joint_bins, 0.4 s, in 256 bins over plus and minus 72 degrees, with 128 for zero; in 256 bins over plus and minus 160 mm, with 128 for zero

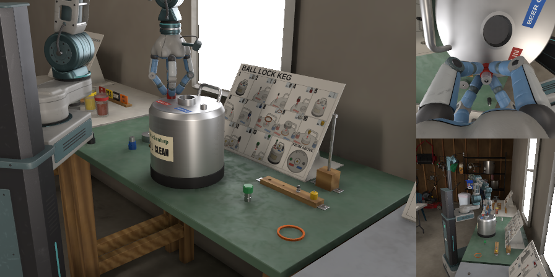R joints 6 87 1 116 0 63 160, 208 -328 242, 0 1 -100, -30 96 1, 19, tips 0 -19 156, 21 0 157, 0 20 158, -17 0 157. Torso joints 592. Base. Camera -1043 -642 554, 93 15 -34, 16 -99 1

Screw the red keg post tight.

129 128 127 129 128 128 94 44 128 125 128 130 128 128 128 131 128 125 128 128 128 128 128 128
